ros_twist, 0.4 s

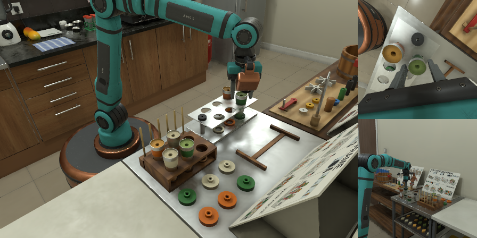R 747 50 109, 0 0 -100, 88 47 0, 54. Camera 997 -751 570, -46 69 -56, 85 52 -5

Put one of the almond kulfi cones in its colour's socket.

twist: {linear: {x: 0.002, y: -0.071, z: 0.088}, angular: {x: 0.00, y: 0.00, z: 0.00}}
gripper: {position: 0.054}
